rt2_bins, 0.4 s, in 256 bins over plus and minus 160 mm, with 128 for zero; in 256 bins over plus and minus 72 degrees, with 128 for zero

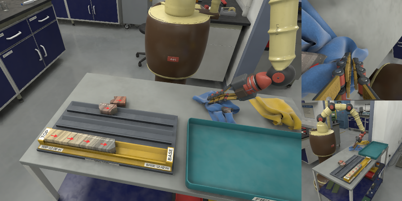R 443 201 33, -26 -63 -73, -28 -68 68, 3. Base. Camera 1110 5 583, -74 -9 -67, -15 99 3

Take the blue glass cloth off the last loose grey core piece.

0 125 120 127 110 135 128 255 128 128 128
